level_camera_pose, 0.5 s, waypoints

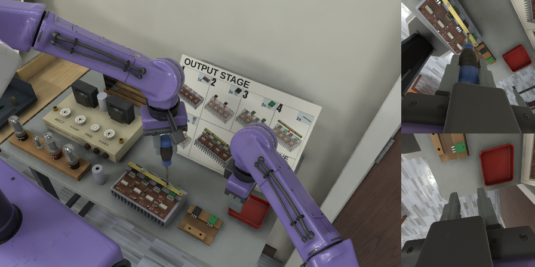R 123 738 424, 0 100 0, 53 0 85, 30. L -55 667 524, 0 100 0, 98 0 20, 29. Base. Camera 1709, 3 76 65, 100 -4 0
R531684356500600500553500585030 L486667381500600500598500520029 B500500500

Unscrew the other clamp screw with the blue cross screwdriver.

L486667381500600500523500597000
